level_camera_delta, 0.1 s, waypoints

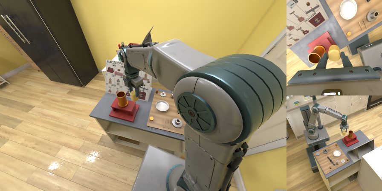R -54 405 393, 1 100 0, 73 0 -69, 43. Camera 1465, 0 74 67, 100 0 0

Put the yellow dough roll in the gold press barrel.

R427468529499500501497
